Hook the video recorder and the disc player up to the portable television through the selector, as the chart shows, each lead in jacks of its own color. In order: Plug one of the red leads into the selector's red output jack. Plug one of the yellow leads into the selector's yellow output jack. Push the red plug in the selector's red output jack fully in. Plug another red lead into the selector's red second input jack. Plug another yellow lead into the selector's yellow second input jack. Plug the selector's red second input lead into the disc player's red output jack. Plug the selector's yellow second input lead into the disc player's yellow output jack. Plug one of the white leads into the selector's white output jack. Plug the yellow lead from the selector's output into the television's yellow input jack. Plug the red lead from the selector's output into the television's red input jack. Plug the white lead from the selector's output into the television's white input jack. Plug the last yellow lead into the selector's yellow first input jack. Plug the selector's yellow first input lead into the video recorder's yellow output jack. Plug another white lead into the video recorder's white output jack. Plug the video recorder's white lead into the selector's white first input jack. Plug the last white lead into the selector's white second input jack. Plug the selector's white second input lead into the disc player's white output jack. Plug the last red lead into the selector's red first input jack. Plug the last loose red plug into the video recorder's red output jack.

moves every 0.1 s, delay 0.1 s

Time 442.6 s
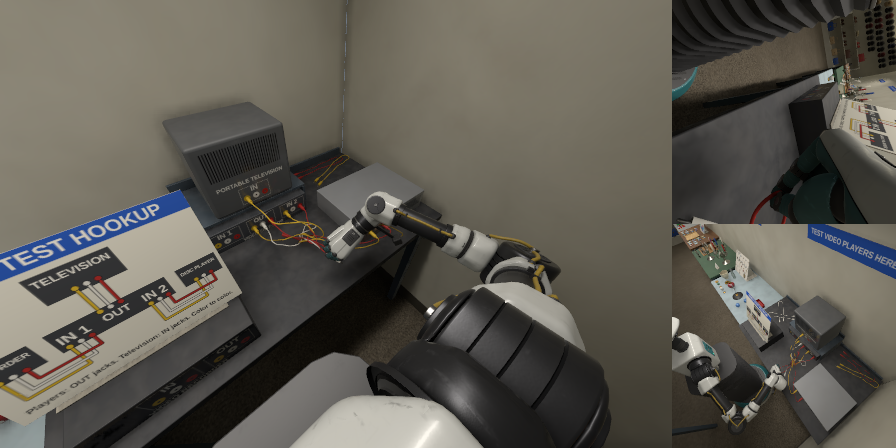C546 R497644352453583529447500415000t515543624i517550625m506545563r490543556l478542551e587593307 E462545

R500497493
R500497493
R500497493
R500496494
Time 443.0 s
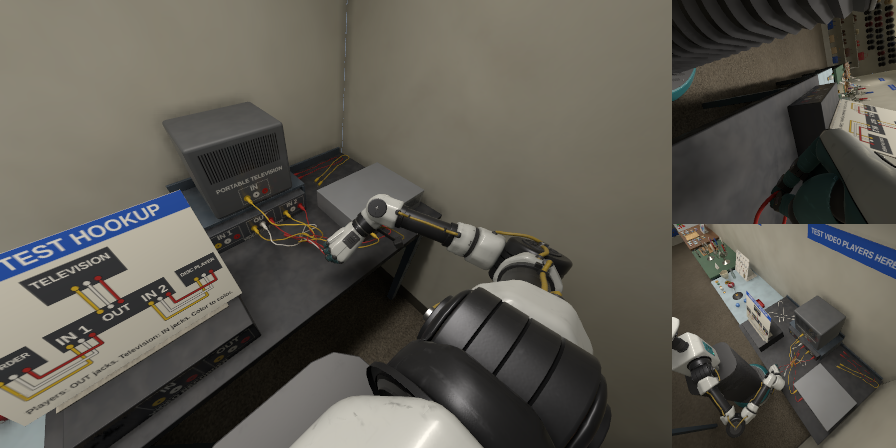C546 R498643350453583530446500416000t515543624i517550625m506545563r490543556l478542551e590590307 E462545

R500497494
R500497493
R500497493
R500497493
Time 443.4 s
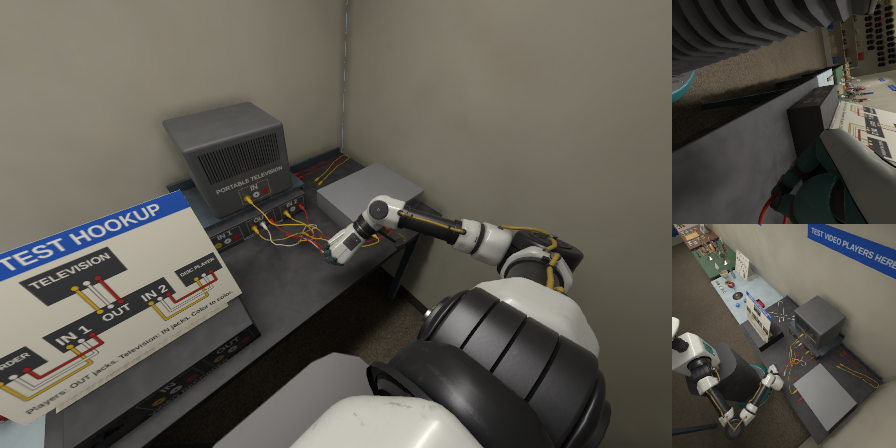C546 R498643348453583530446500416000t515543624i517550625m506545563r490543556l478542551e592585308 E462545

R500497493
R501497493
R500497493
R499498494
